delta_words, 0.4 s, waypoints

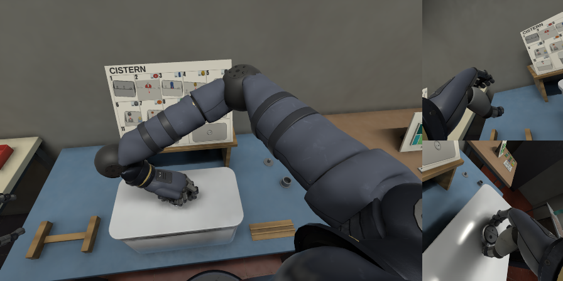R -100 529 240, 2 100 -9, 99 -1 11, 62, tips 15 9 125, 24 85 125, 6 86 125, -10 40 66, -21 39 60. L -458 445 154, 4 78 63, 36 57 -74, 65, tips 15 -7 124, 21 -86 125, 4 -86 125, -12 -87 122, -28 -90 109. Base. Head -26 49. Camera 777, 0 76 65, 100 0 0

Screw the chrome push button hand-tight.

R down 1 tipaway 0 close 19t500510500i500488500m500488500r500500500l500500500 L right 1 away 1 close 1t500500500i500500500m500500500r500500500l500499500 E501500
